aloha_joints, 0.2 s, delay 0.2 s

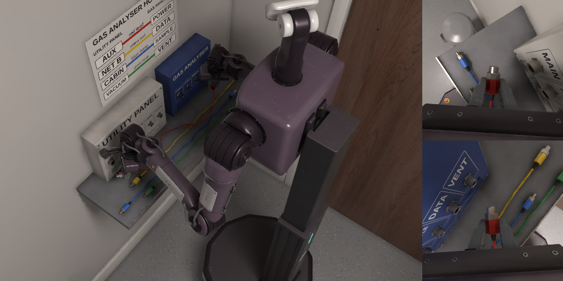R joints -2 10 -5 104 -7 -90 63, 477 -254 107, 20 -15 -97, -76 -65 -6, 21. L joints -2 14 -10 104 15 -94 52, 463 277 108, 13 20 -97, 82 -57 0, 21. Torso joints 909. Base. Camera -293 791 1531, 35 -47 -81, -79 -61 1
[-0.029, 0.250, -0.180, 1.817, 0.255, -1.648, 0.916, 0.19, -0.036, 0.178, -0.095, 1.817, -0.119, -1.577, 1.107, 0.19, 0.909, 0.000, 0.000, 0.000]

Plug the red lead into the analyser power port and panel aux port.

[-0.049, 0.217, -0.164, 1.841, 0.175, -1.619, 0.783, 0.00, -0.032, 0.171, -0.143, 1.827, -0.179, -1.574, 1.030, 0.00, 0.909, 0.000, 0.000, 0.000]
